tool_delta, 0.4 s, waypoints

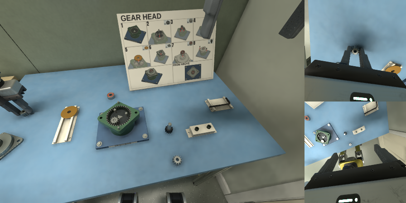R 138 61 194, 0 100 0, 100 0 1, 110. L -490 372 281, 0 100 0, 94 0 33, 26. Base. Camera 394, 0 75 66, 100 0 0

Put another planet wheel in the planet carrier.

R500500501 L490528470499500501490 B499500500
